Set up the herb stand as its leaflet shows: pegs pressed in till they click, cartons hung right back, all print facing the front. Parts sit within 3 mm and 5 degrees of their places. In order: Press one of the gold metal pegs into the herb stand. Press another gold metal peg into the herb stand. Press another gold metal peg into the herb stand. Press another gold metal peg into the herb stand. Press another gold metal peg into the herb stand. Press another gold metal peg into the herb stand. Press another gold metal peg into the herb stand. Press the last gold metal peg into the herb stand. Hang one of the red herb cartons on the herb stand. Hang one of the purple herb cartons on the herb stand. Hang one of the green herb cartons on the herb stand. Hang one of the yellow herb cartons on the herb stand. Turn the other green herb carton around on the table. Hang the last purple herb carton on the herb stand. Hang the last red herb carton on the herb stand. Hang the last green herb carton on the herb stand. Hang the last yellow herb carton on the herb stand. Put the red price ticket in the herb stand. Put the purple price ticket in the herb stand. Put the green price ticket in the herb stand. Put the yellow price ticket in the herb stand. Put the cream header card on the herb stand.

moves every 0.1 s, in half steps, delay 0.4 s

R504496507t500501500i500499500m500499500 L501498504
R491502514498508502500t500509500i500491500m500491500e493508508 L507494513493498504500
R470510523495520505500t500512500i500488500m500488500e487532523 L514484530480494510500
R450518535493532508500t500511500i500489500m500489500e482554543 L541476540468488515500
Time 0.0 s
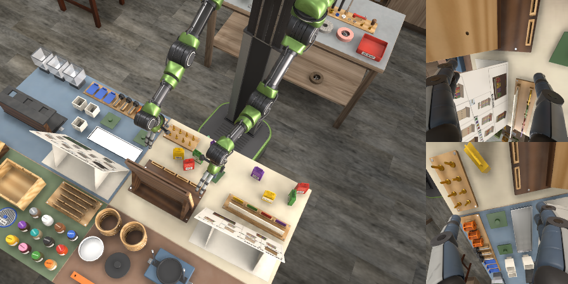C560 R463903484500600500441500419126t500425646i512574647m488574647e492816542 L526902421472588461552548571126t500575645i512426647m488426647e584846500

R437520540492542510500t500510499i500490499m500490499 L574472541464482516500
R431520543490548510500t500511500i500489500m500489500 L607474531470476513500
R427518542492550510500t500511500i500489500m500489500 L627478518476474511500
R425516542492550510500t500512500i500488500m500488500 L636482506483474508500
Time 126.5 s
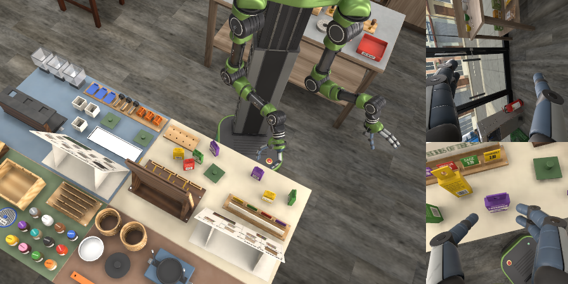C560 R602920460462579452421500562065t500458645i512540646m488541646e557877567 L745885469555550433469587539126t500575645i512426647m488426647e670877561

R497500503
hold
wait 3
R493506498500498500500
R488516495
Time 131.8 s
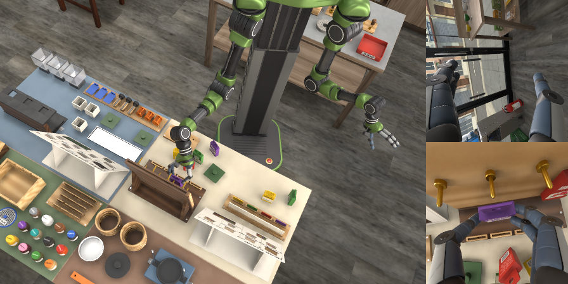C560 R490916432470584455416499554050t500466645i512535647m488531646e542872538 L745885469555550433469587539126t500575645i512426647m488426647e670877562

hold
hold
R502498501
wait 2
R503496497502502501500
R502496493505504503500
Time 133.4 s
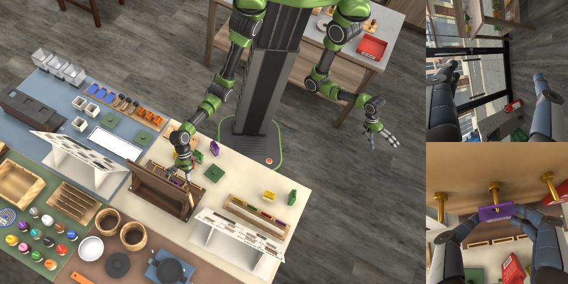C560 R488916427468585457418497556050t500466645i512535647m488531646e540870533 L745885469555550433469587539126t500575645i512426647m488426647e670877562

Rt500497500
Ri500500499m500504500
R502498506i500499500
R513494523m500503500
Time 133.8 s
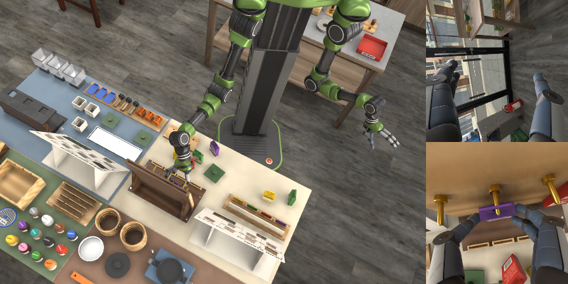C560 R488917427468585457418497556055t500463645i512538647m488533646e540869532 L745885469555550433469587539126t500575645i512426647m488426647e670877562

R522490539t500504500i500496500m500496500
R521488538501506502500t500505500i500495500
R515488523501512502500t500505500i500495500m500495500
R507492508501512502500t500505500i500495500m500496500
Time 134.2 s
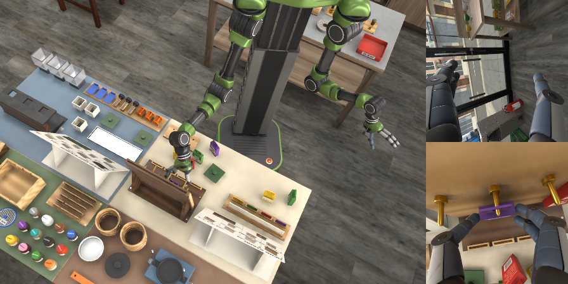C560 R488917427468585457418497556060t500461645i512539646m488537646e540869532 L745885469555550433469587539126t500575645i512426647m488426647e670877562

Rt500502500i500499500m500499500
Rt500505499i500496499m500496499
R500498500t500502500i500498500m500499500
Rt500505499i500496499m500496499
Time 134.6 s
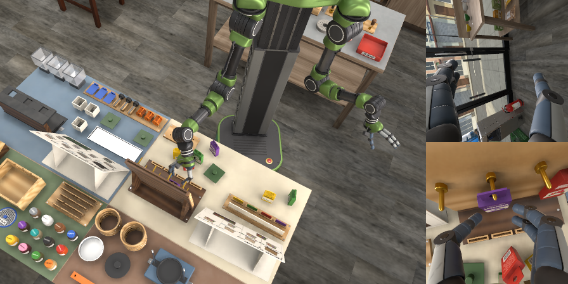C560 R490915432466584458420497559051t500466645i512534647m488533646e543872537 L745884470555550433469587538126t500575645i512426647m488426647e670877562

Rt500504501i500496501m500496501
Ri500496501
Rt500503501i500496501m500496501
R501498502t500502500i500498500m500498500
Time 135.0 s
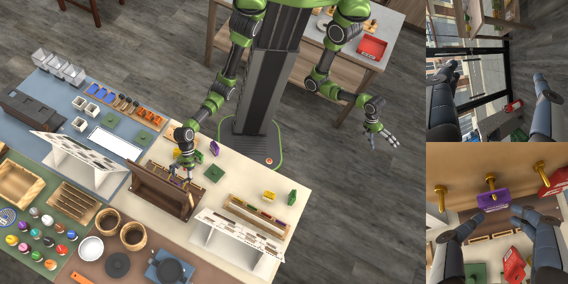C560 R490915432465584459421496561044t500470645i512531646m488530646e544872537 L745885469555550433469587539126t500575645i512426647m488426647e670877562

R500498500t500507498i500495499m500495499
R494500495t500501500i500498500m500498500
R490502486t500499500
R486502481
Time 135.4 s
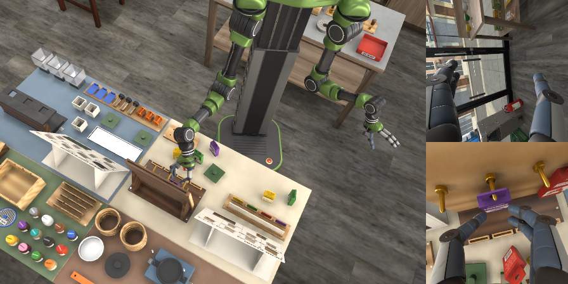C560 R491915432465584459421496561035t500474646i512527647m488526647e544872537 L745885469555550433469587539126t500575645i512426647m488426647e670877562

R485504477
R487502483
R490502488
hold
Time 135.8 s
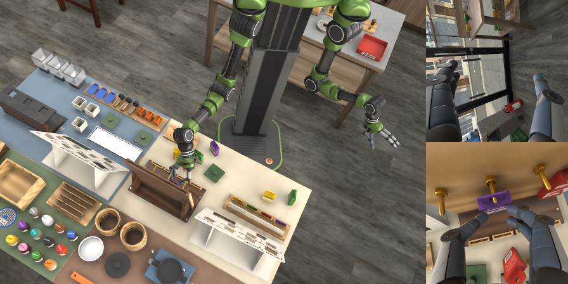C560 R490915430465584459421496561031t500476645i512524647m488524647e543871536 L745885469555550433469587539126t500575645i512426647m488426647e670877562

hold
R500498500
hold
hold
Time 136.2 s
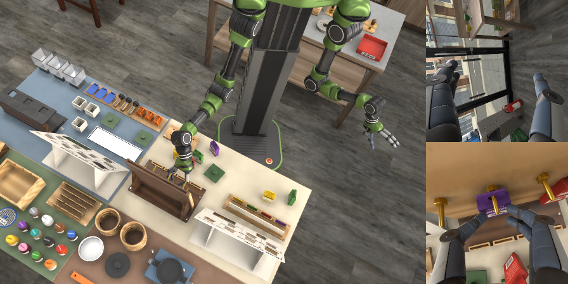C560 R488916427465584459421496561032t500475645i512524647m488524647e541870533 L745885469555550433469587539126t500575645i512426647m488426647e670877562

hold
R506494515 L478508490502496506500t500491500i500509500m500509500
R515492529501500502500i500499499 L454516478503492512500t500488500i500512500m500512500
R525488551504496505500 L429526464505490517500t500489500i500511500m500511500
R533486563505490511500 L419528459504488520500t500489499i500511499m500511499
R529482564508482519500 L414530456504488522500t500489500i500511500m500511500
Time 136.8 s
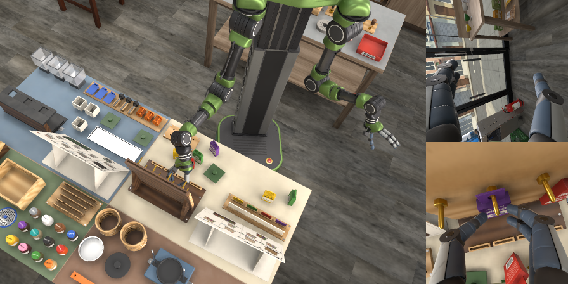C560 R487916427465584459421496561032t500475645i512524647m488524647e540870533 L745885469555550433469587539126t500575646i512426647m488426647e670877562

R521478558510474526500 L414532454504488522500t500489500i500511500m500511500
R508476550513470532500 L414532454504488522500t500488500i500512500m500512500
R499472546514468533500 L413532452504488520500t500489500i500512500m500512500
R494472543514468533500 L411530453504488520500t500489500i500512500m500512500
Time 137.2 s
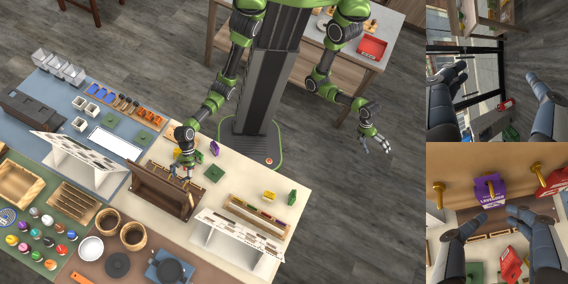C560 R491914434463584460419493559031t500475645i512523646m488524647e544872538 L735888464554556437459583538100t500559646i512442647m488442647e671877561

R489468543514468533500 L410530455504488522500t500488500i500512500m500512500
R489468543514466533500 L411528457504488522500t500488500i500512500m500512500
R489466543514466533500 L411528459507486523500t500498500i500502500m500502500
R489466543514466533500 L409528460507486523500t500490498i500508499m500508499
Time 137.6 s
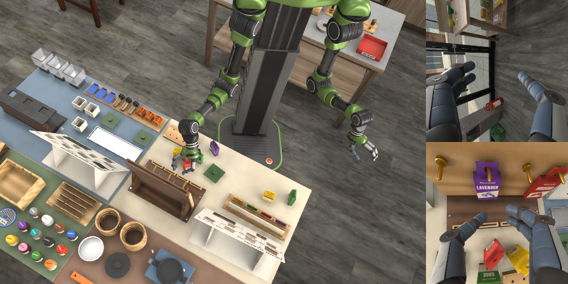C560 R492910442456579458414475544031t500475645i512523646m488524647e548874544 L721894456552563442448577536072t500545646i512456647m488456647e672877557

R489468543514468533500 L409526458509486522500t500498500i500502500m500502500
R489466543514468535500 L407524458509486522500t500489498i500509499m500509499
R490466545514468535500 L407522458511488524500t500499500i500501500m500501500
R492466544514468535500 L407520460511488524500t500493499i500505499m500505499
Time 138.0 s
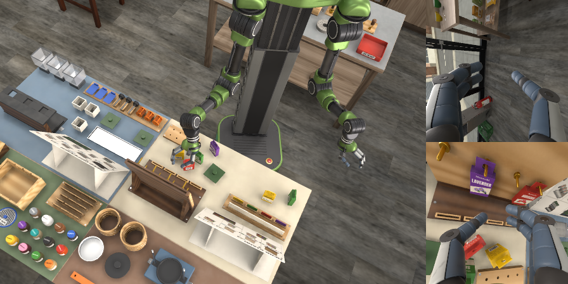C560 R490905448450573455414457526031t500475645i512523646m488524647e550875548 L707899449549570448436569534052t500535646i512466647m488466647e673876552

R492466544514468533500 L407516460512488526500t500503501i500499500m500499500
R492466544514468533500 L407514460514486525500
R492466544514468533500 L407508458514486525500i500498501m500498501
R490464545516468535500 L405506459515486525500
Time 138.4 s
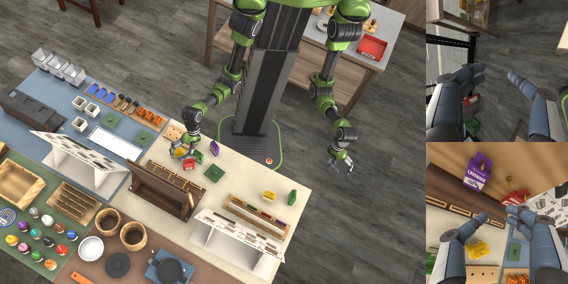C560 R488900455445567450421440507031t500475645i512523646m488524647e552876552 L692903442543578455426559532038t500528644i512472646m488472646e673875544

R489464543516466535500 L405502459515488525500
R489464543516466535500 L405500459517488524500
R489464543516466533500 L405496461517488524500
R490464545514468533500 L403494461517488524500
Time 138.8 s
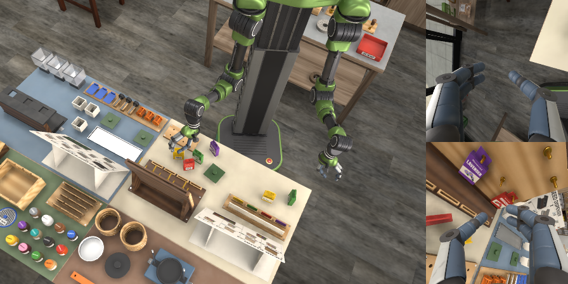C560 R487895461442560444434426489031t500475645i512523646m488524647e555876556 L677906435536586464417547529041t500530645i512472646m488472646e671873534

R491464542513470532500 L404494463520488525500
R494474531511478524500 L404494463520488527500
R497484518506488515500 L406498465523486529500
L412508469525484530500
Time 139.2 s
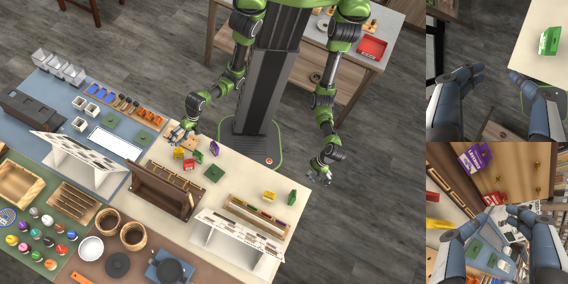C560 R485889468443554438452417471031t500475645i512523646m488524647e558877559 L662906428526593475409533527042t500530645i512471647m488471647e669869523

L424520474527484530500
L449538482522486525500
L472548489514490519500
L491542498
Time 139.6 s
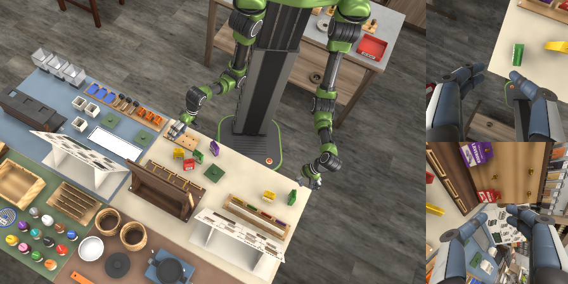C560 R483885472444550434467414462031t500475645i512523646m488524647e560877562 L646906422514598487404517523042t500530645i512471647m488471647e665862511

L499526502
hold
hold
hold
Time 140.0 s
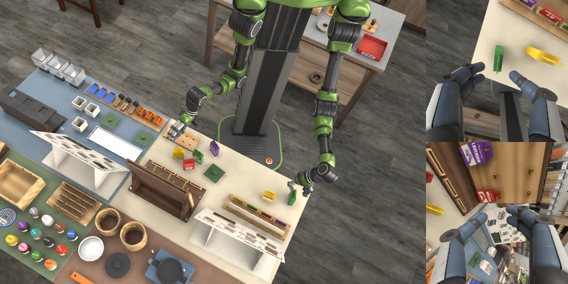C560 R483885472443550434468413462031t500475645i512523646m488524647e560877563 L638912419502600500401502517042t500530645i512471647m488471647e664856503

R501498502
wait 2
L501508504
L501520504501502502500
L500538506
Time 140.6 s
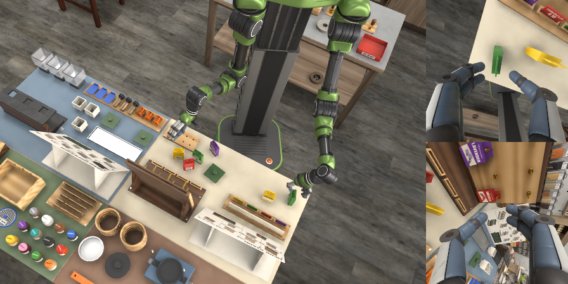C560 R483885472443550434468413462031t500475645i512523646m488524647e560877563 L637914419500600500401500516042t500530645i512471647m488471647e664856502

L501552504
L501562504
L501566502
L501558502
L501544504
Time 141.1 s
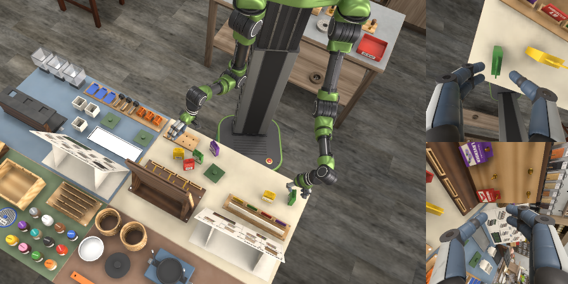C560 R483885472443550434468413462031t500475645i512523646m488524647e560877563 L637917419500600500401500517042t500530645i512471647m488471647e664856502

L501526504
L501512504
hold
Lt500496500i500505500m500505500
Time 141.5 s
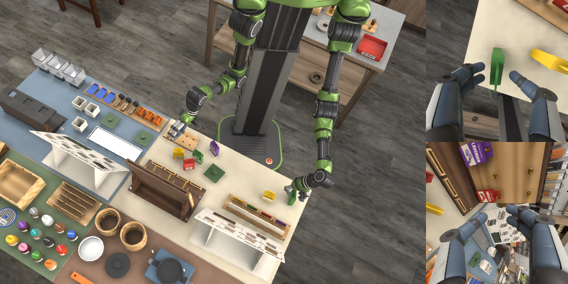C560 R483885472443550434468413462031t500475645i512523646m488524647e560877563 L637927419499600500401499517042t500530645i512471647m488471647e664854501

Lt500488500i500512500m500512500
Lt500488500i500512500m500512500
Lt500488500i500511500m500511500
Lt500497499i500503499m500503499
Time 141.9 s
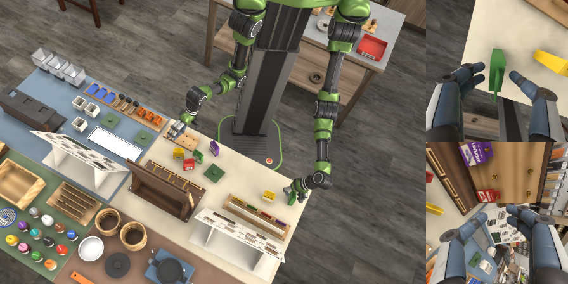C560 R483885472443550434468413462031t500475645i512523646m488524647e560877563 L637931419499600500401499517042t500530645i512471647m488471647e664854500

Lt500494498i500505498m500505498
Lt500491496i500508497m500508497
Lt500490496i500508497m500508497
L501494502t500490496i500509497m500509497
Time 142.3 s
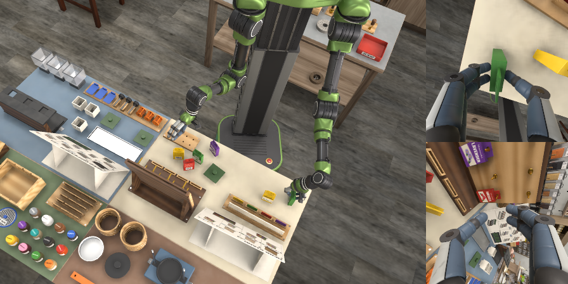C560 R483885472443550434468413462031t500475645i512523646m488524647e560877563 L637931419499600500401499517021t500519645i512482647m488481647e664854500

L501474502
L501452502500498500500
L501440502502488499500
L501442502502476499500
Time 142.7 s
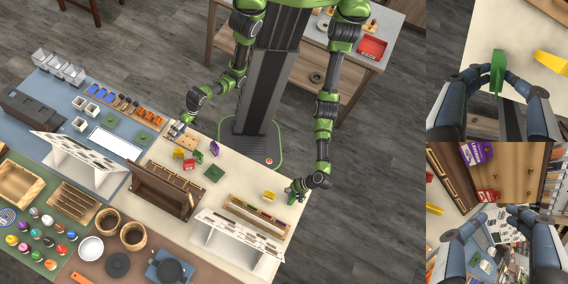C560 R483885472443550434468413462031t500475645i512523646m488524647e560877563 L637931419499600500401499517017t500517645i512483647m488483647e664854500

L501458502502462499500
L502476501499454498500
L503494503499448498500
L502502501498448499500
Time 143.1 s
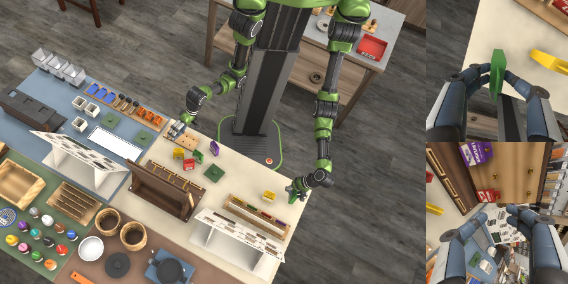C560 R483885472443550434468413462031t500475645i512523646m488524647e560877563 L637924419500600500401500514017t500517645i512483647m488483647e664855502

L501506502500446500500
L500504500500446500500
L500500500500446500500
L502494499498448501500
